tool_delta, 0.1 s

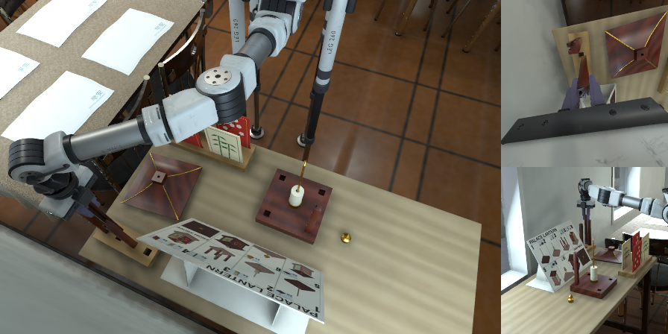R -400 696 278, 0 100 0, 35 0 94, 18. Base. Camera 929, -2 88 48, 100 3 0

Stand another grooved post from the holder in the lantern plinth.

R472533472500500481483
